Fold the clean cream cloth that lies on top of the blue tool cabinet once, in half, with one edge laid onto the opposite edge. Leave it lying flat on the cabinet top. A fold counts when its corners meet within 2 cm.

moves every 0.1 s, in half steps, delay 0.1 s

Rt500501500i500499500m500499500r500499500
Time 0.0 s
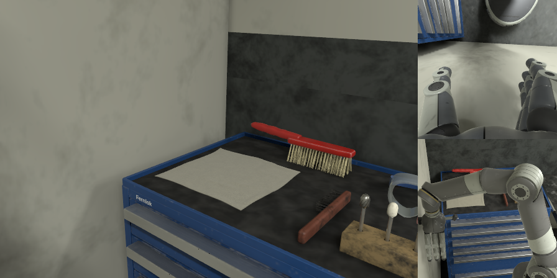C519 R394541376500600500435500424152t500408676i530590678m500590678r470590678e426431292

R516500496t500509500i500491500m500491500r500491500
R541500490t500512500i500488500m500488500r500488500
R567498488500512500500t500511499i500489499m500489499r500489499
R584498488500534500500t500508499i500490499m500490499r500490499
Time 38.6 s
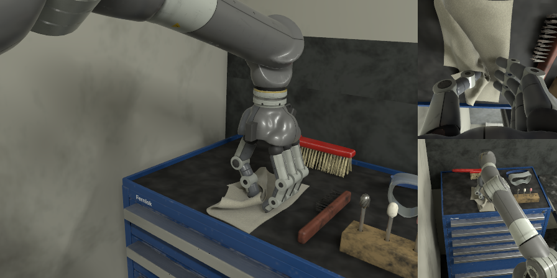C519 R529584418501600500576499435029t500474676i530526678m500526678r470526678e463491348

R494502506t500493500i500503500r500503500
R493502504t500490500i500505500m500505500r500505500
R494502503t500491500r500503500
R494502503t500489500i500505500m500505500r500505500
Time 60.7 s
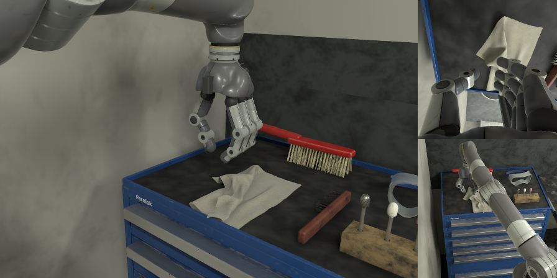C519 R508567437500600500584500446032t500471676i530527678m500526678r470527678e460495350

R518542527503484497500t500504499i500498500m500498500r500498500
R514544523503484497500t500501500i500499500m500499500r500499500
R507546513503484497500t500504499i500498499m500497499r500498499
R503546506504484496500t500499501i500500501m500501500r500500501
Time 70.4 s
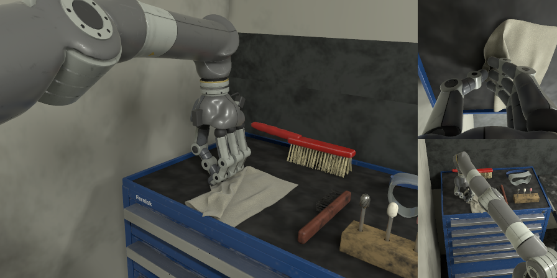C519 R507584443506600500575495435000t500489673i530508677m500512677r470509676e462510353

Ri500498500
Rm500495499r500498500
Rt500504499
Ri500499500
Rt500505498
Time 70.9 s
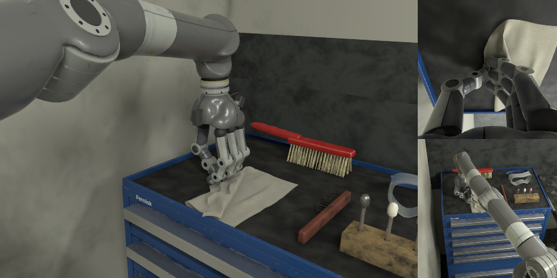C519 R506584443505600500575496435000t500490674i530506677m500512678r470506676e461508353

R501496499501498501500i500499500m500494498r500499500
R501490499503494506500t500504498
R504484499503494506500
R509478497503496506500t500504499
R510474499503498506500
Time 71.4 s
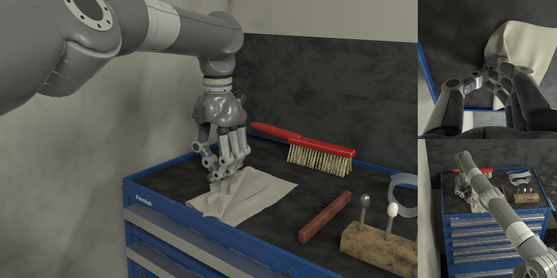C519 R507582443503600502577499437000t500490674i530506677m500512678r470506676e462507353

R514470497504500507500
R511478497i500499500
hold
hold
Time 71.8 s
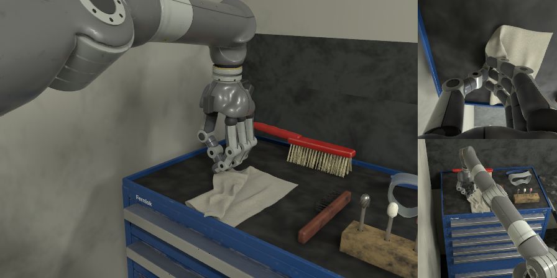C519 R510576442499600504578504437000t500490674i530505677m500512678r470506676e466505351

hold
R503496500503500500500
R514484500508496503500
R524470502513492507500
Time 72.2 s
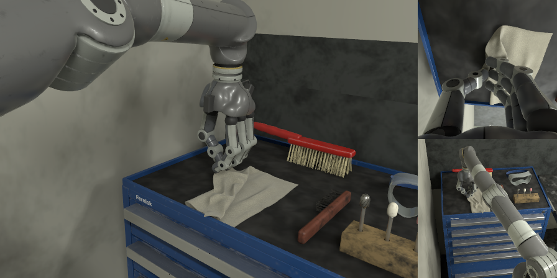C519 R510576442498600505578504437000t500490674i530505677m500512678r470506676e465504351

R537464500515490510500
R544468499517490511500
R547472496518490513500
R550480493518490513500
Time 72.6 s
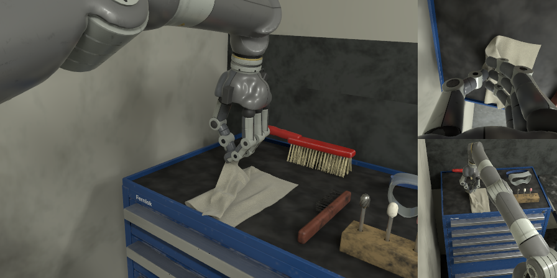C519 R517570443491598515581516444000t500490674i530505677m500512678r470506676e471499348

R554490492520490511500
R554500489520492511500
R552508488518496510500
R551518486517498509500
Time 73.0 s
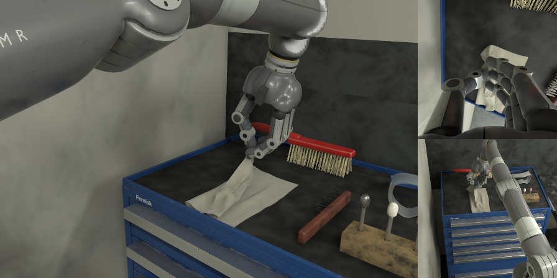C519 R528567441481594528583531453000t500490674i530505677m500512678r470505676e482499343

R547526488514500509500
R540532489510502507500
R531532492508502503500
R524530493507500501500
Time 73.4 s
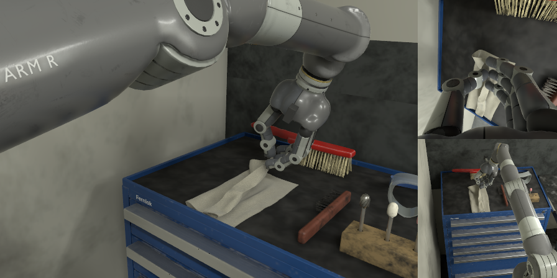C519 R538572439475589537581540457000t500490674i530505677m500512678r470505676e490504339

R517524494506500500500
R513520496
R506508497r500499500
R501502499
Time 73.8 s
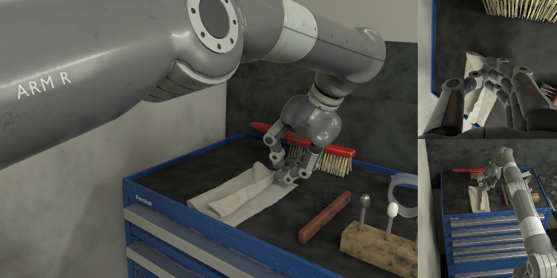C519 R542578438475588541581542459000t500490674i530505677m500512678r470505676e493506337

hold
hold
Rt500504498
hold
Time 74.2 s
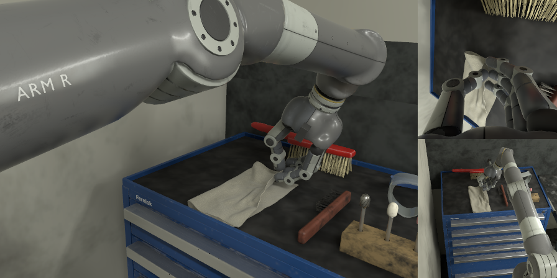C519 R542578437475588541581542459000t500490674i530505677m500512678r470505676e493506337

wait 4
R503506497t500506498i500499500m500493498r500499500
R506512494
R506514494
R506510494499500499500m500492498
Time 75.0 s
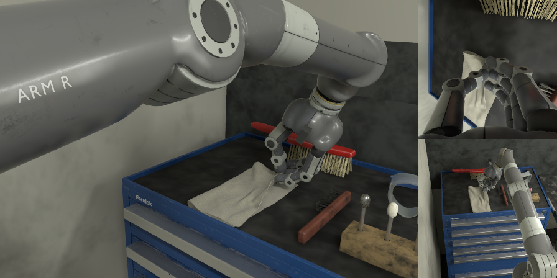C519 R543580437475588541581542459000t500491674i530504677m500512678r470504676e493507337

R504506496494500494500t500503498i500502500m500495498r500502500
R504502496492502491500t500498500i500506501m500498499r500506501
R506500494489506489500t500490501i500513501m500505499r500513501
R509496494487508487500t500493501i500508501m500502499r500508501
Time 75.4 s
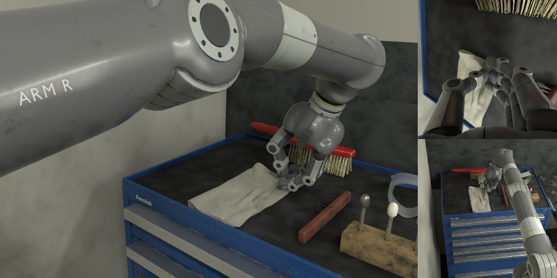C519 R544581436478590537582538457000t500490675i530506677m500512679r470506677e492507338

R509496494487508487500t500487501i500512501m500510500r500512501
R510498493487508487500t500495501i500505501m500504501r500505501
R507496493490508490500t500491500i500509500m500508500r500509500
R504492493493506493500t500496500i500504500m500503500r500504500
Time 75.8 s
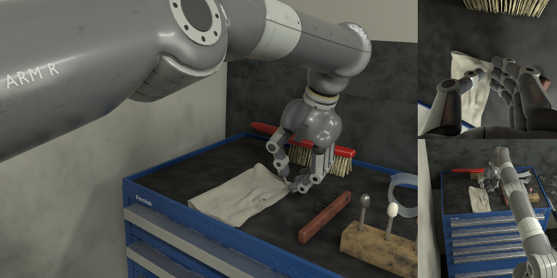C519 R546581434489595530582526449016t500479676i530518678m500519678r470518678e489506340

R503484494493506493500t500494500i500506500m500505500r500506500
R501474496492506494500
R494464497493506496500
R486458494490506496500t500499500i500501500r500501500
